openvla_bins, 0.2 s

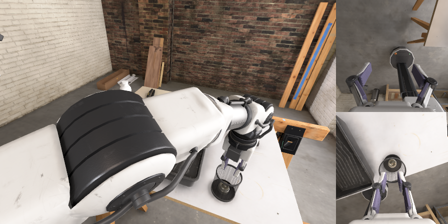R 195 172 498, 3 78 62, 77 38 -52, 28. L -675 -138 600, -4 83 55, 94 22 -27, 96. Camera 545, 3 -83 -55

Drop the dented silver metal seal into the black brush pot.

124 102 107 129 128 128 182 128 128 128 128 128 128 255
